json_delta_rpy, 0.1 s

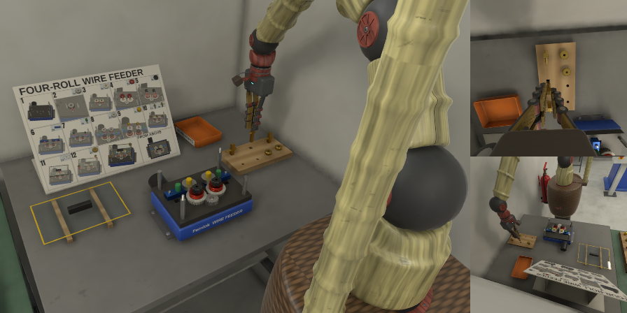R 704 -157 118, 0 0 -100, -99 -10 0, 9. Base. Camera -198 441 726, 71 -42 -57, -46 -88 8

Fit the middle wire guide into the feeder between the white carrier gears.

{"arm": {"position": {"x": -10.3, "y": 13.9, "z": 13.8}, "grip": 0.00}}
